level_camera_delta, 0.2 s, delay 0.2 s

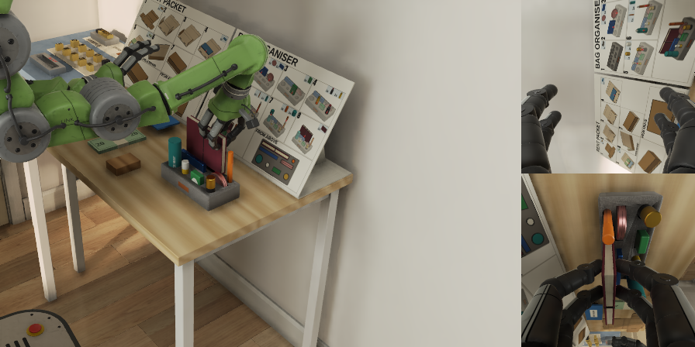R -56 744 1331, -24 94 25, -74 0 -68, 9, tips 18 -11 146, 18 14 146, -18 13 146, -18 -11 146. L -231 663 1497, 75 1 66, 0 100 -1, 122, tips 18 69 146, 18 -69 147, -18 -69 146, -18 69 147. Base. Camera 878, 3 53 85, 100 -6 0

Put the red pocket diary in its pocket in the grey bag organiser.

R500504500501499501491t500523488i500469483m500470483r500530482 L500500500500500500501t500500500i500500500m500500500r500500500 B500500500
